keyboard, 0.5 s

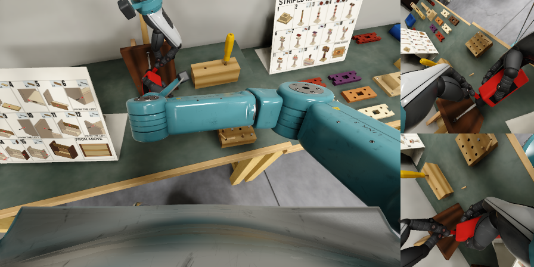R -120 366 355, -37 7 93, 25 97 3, 30, tips -8 22 120, 26 61 124, 6 73 125. L -118 341 403, -46 88 -11, -86 -47 -21, 0, tips 13 -56 119, 21 -44 122, 3 -48 124. Base. Head 0 62. Camera 1366, 0 88 47, 100 0 0

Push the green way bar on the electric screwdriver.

R> x15 L> a1 f3 thumb -3 12 10 index 1 -9 6 middle -1 -6 5
